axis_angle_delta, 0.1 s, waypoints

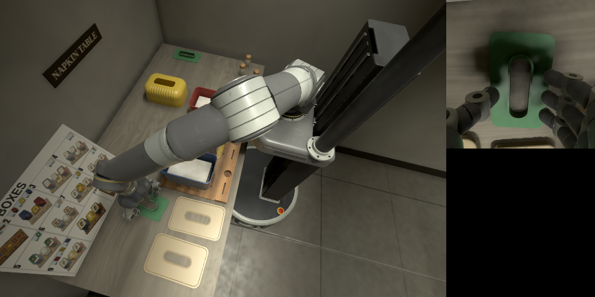R 503 432 43, 0 0 -100, -10 -99 0, 56, tips 0 -41 176, 30 38 178, 0 38 178, -30 38 178. Base. Camera 204 553 836, 7 -48 -88, -96 -26 7

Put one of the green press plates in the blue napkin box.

position: -0.1 0.1 -0.4; rotation: 0.73 -0.66 0.15 0.1; gripper: 5.7; thumb: 0.0 0.0 0.0; index: 0.0 0.0 0.0; middle: 0.0 0.0 0.0; ring: 0.0 0.0 0.0
base: 0.0 0.0 -0.1
